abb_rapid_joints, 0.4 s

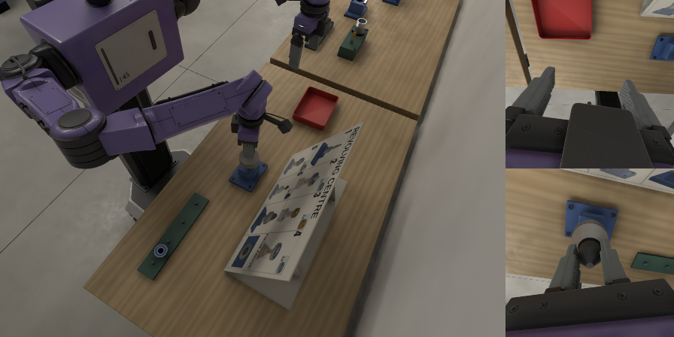R joints 101 13 82 81 -45 -105 -109, 516 11 140, 0 0 -100, 48 -88 0, 31. L joints 164 -1 -7 97 26 -81 15, 496 284 273, 0 0 -100, 0 -100 0, 94. Torso joints 753. Base. Camera 789 -373 809, -29 43 -85, 80 60 3
T_ROB_R: MoveAbsJ [101.3,13.1,82.1,80.6,-45.3,-104.7,-109.3], vmax, fine, tool0;
T_ROB_R: g_MoveTo 30.9;
T_ROB_L: MoveAbsJ [164.3,-1.4,-7.0,96.6,26.4,-80.5,15.3], vmax, fine, tool0;
T_ROB_L: g_MoveTo 94.0;
Set_torso [753.5];
Set_base [0.0,0.0,0.0];

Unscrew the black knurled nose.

T_ROB_R: MoveAbsJ [110.5,10.8,71.0,80.6,-38.8,-95.0,-58.9], vmax, fine, tool0;
T_ROB_R: g_MoveTo 39.1;
T_ROB_L: MoveAbsJ [164.4,-1.4,-7.0,96.4,26.5,-80.9,15.4], vmax, fine, tool0;
Set_torso [751.8];
Set_base [0.2,0.0,0.0];
